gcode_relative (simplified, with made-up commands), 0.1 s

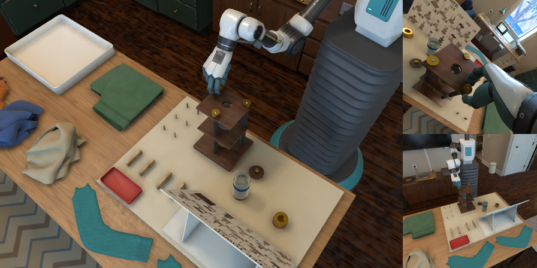R 603 -211 288, 0 -1 -100, 96 26 0, 31, tips 15 24 124, 24 69 125, 6 70 125, -9 40 64, -22 39 57. Base. Camera 1181 375 1199, -36 -44 -83, -74 67 -3

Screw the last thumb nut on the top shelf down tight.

G91 G1 X0.0 Y0.0 Z0.0 A-0.1 B0.3 C11.5 S29.2
M100 (thumb) 0.3 2.8 0.1
M100 (index) 0.0 -1.2 0.0
M100 (middle) 0.5 -1.7 0.1
